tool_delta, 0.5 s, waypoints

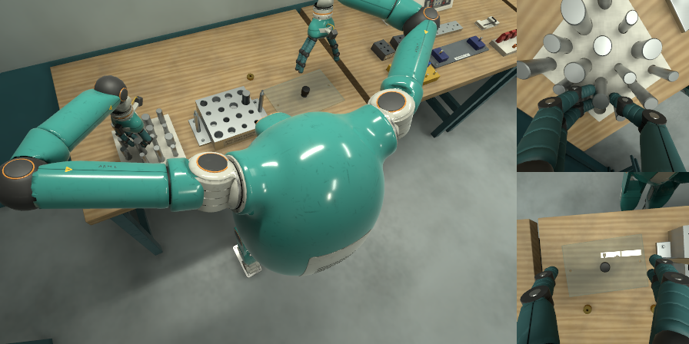R 266 723 788, 14 94 -31, -92 0 -40, 126, tips 0 -75 146, 12 74 147, -12 74 147. L -311 816 495, 0 100 0, 94 0 -34, 18, tips 0 17 146, 12 -19 147, -12 -17 147. Base. Camera 1771, 7 89 44, 100 -8 0

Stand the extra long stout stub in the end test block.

R500500500i500500500m500500500 L501500488500500500482t500485493i500514495m500514494
